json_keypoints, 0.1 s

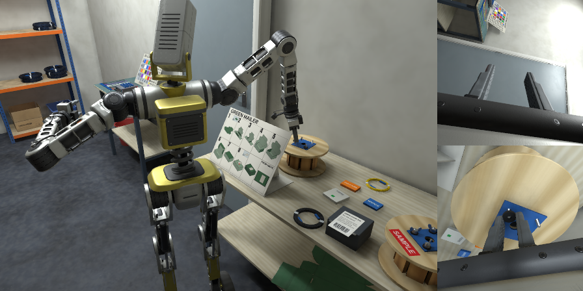R 35 -583 954, -11 -22 -97, 89 -45 0, 20. L 419 394 1129, 91 -41 0, 0 0 100, 50. Base. Camera -1119 223 1620, 84 -29 -46, -34 -94 -2
{"right": {"points": [47.9, -556.7, 1070.1, 17.1, -573.5, 953.7, 52.4, -591.5, 953.7]}, "left": {"points": [308.9, 442.3, 1128.8, 418.6, 393.6, 1163.5, 418.5, 393.6, 1093.7]}, "base": [0.0, 0.0, 0.000]}

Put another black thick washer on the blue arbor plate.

{"right": {"points": [47.2, -556.7, 1068.2, 25.1, -578.0, 951.8, 42.9, -587.1, 951.8]}, "left": {"points": [308.8, 442.3, 1128.6, 418.5, 393.6, 1163.3, 418.4, 393.6, 1093.4]}}
